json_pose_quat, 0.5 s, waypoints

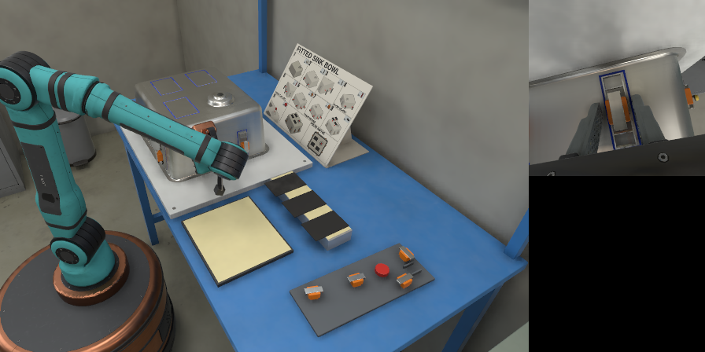R 430 -268 62, 20 82 -53, -97 24 1, 36. Base. Camera -126 -1105 794, 55 56 -63, 71 -70 0
{"arm": {"position": [0.430, -0.268, 0.062], "rotation": [0.380, -0.535, 0.691, 0.302], "gripper": 0.036}, "base": [0.000, 0.000, 0.000]}

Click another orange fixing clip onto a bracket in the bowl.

{"arm": {"position": [0.428, -0.279, 0.063], "rotation": [0.381, -0.535, 0.691, 0.303]}}
